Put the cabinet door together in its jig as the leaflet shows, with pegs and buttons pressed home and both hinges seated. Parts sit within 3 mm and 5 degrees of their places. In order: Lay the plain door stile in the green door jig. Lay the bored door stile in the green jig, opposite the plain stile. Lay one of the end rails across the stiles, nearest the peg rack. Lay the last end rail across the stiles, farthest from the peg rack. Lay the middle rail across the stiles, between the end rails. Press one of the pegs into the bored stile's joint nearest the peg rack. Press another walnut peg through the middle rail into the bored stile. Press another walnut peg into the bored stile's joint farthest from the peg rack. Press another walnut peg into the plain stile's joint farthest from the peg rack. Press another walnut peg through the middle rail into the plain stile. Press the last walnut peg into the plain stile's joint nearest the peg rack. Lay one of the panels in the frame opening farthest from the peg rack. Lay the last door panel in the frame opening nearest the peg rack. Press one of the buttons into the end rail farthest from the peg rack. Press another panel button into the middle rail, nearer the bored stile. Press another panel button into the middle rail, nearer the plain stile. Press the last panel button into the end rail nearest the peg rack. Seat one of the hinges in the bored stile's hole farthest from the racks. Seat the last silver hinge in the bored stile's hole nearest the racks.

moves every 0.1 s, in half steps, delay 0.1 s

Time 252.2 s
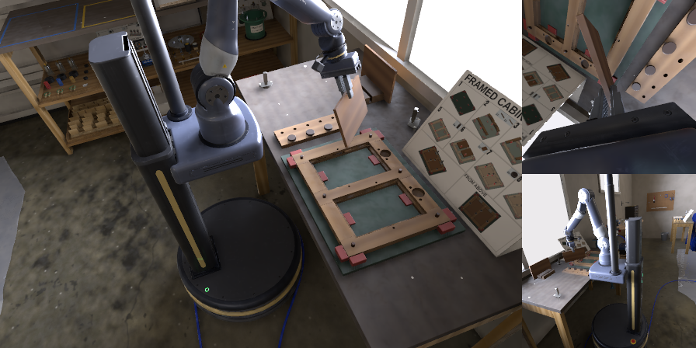C547 R553665471531592475420539546008e481548470

R477502426493524483500
R479502427492524486500
R481504430492524486500
R487508427491524484500
R493512426491524484500
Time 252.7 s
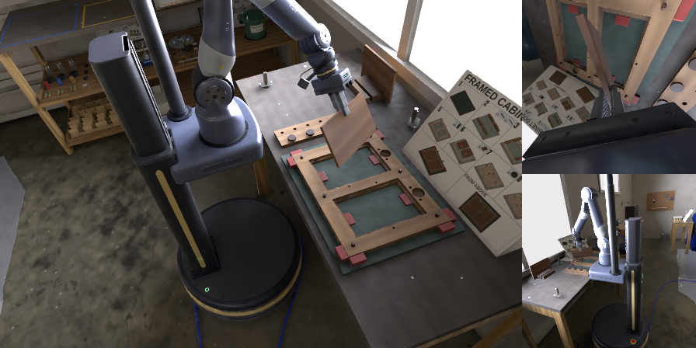C547 R547667451537585462439553559008e479547466

R500516422487518485500
R507522418482514485500
R514526419483512486500
R519528420483510486500
R521528419481510486500
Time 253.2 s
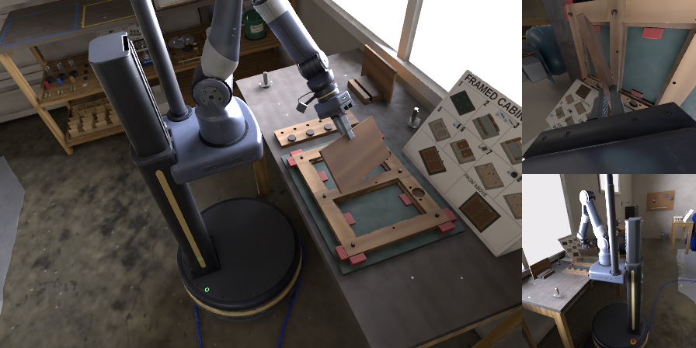C547 R550674428542572444457569558008e493552462

R520528422481510486500
R522528421481510487500
R521528424481510487500
R518526442485508490500
R512520461490504494500
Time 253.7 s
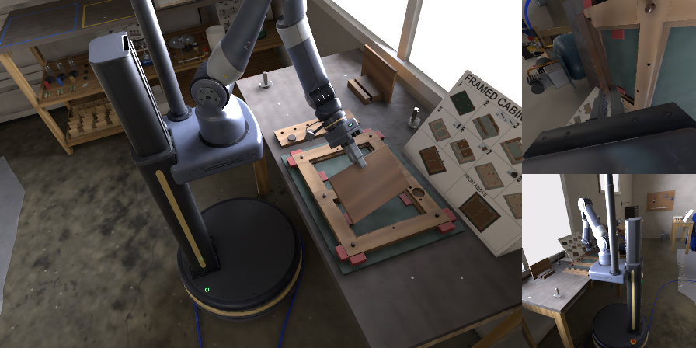C547 R555682411543560432468580550008e511564453

R507508480
R502502495499502498500
hold
hold
hold
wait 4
